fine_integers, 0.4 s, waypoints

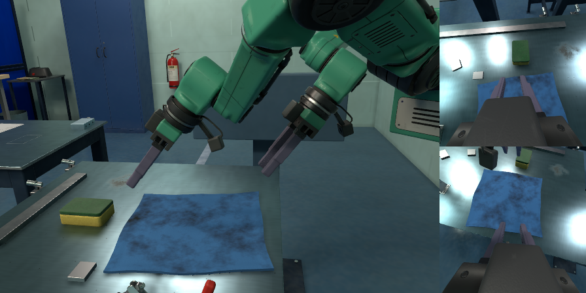R 279 284 119, 35 52 -78, 83 -56 0, 32. L 405 505 117, 42 46 -78, 73 -68 0, 32. Camera -172 724 373, 77 -55 -32, -59 -80 -3
27949,28377,11869,-23901,-12693,-8338,3228,40476,50513,11708,-25131,-10950,-8721,3228

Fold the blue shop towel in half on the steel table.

26607,31675,6955,-22109,-13627,-8955,3228,41302,51493,7056,-23619,-11761,-9504,3228
